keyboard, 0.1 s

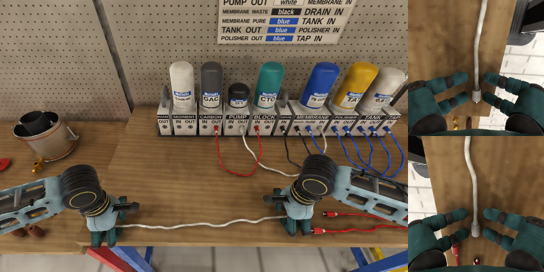R 240 564 227, 0 100 0, -5 0 100, 21, tips 19 -19 109, 19 19 109, -19 19 109, -19 -19 109. L -250 566 199, 0 100 0, 6 0 -100, 21, tips 19 18 109, 19 -19 109, -19 -19 109, -19 18 109. Base. Head 0 45. Camera 568, 0 71 71, 100 0 0

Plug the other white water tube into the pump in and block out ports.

R> f3 x1 L> f3
